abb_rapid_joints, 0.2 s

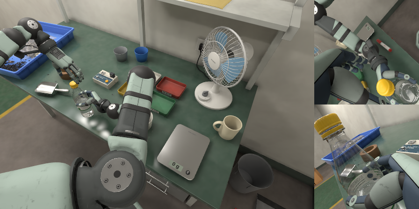R joints 97 20 14 96 -63 27 -2, 551 -36 868, 16 97 -20, 99 -16 1, 50, tips 15 10 104, 19 72 105, 4 73 105, -10 74 102. L joints 109 -8 42 30 -12 -94 -92, 547 -41 1013, 0 0 -100, 65 76 0, 81, tips 13 8 104, 18 -86 105, 3 -87 105, -10 -87 102. Torso joints 680. Camera -41 -259 1485, 61 -16 -78, -24 -97 1
T_ROB_R: MoveAbsJ [96.9,20.5,14.4,95.9,-62.7,27.4,-2.1], vmax, fine, tool0;
T_ROB_R: g_MoveTo 49.9;
T_ROB_R: Set_thumb [14.5,9.8,104.4];
T_ROB_R: Set_index [18.6,71.9,105.5];
T_ROB_R: Set_middle [3.5,72.6,105.4];
T_ROB_R: Set_ring [-10.4,73.8,102.3];
T_ROB_L: MoveAbsJ [108.9,-7.9,41.7,30.1,-12.5,-93.9,-91.7], vmax, fine, tool0;
T_ROB_L: g_MoveTo 80.6;
T_ROB_L: Set_thumb [12.8,7.8,104.0];
T_ROB_L: Set_index [17.7,-86.2,105.1];
T_ROB_L: Set_middle [3.4,-86.6,105.2];
T_ROB_L: Set_ring [-10.5,-86.8,102.2];
Set_torso [680.1];

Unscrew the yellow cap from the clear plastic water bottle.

T_ROB_R: MoveAbsJ [96.7,20.5,14.3,95.8,-62.3,27.4,-1.7], vmax, fine, tool0;
T_ROB_R: g_MoveTo 34.9;
T_ROB_R: Set_thumb [13.5,43.8,95.4];
T_ROB_R: Set_index [17.6,49.8,102.4];
T_ROB_R: Set_middle [3.4,59.7,103.3];
T_ROB_R: Set_ring [-10.5,68.0,102.2];
T_ROB_L: MoveAbsJ [106.6,-8.7,40.6,28.5,-12.7,-93.2,-92.6], vmax, fine, tool0;
T_ROB_L: g_MoveTo 63.9;
T_ROB_L: Set_thumb [12.8,-2.2,104.0];
T_ROB_L: Set_index [17.7,-76.2,105.1];
T_ROB_L: Set_middle [3.4,-76.6,105.2];
T_ROB_L: Set_ring [-10.5,-76.8,102.2];
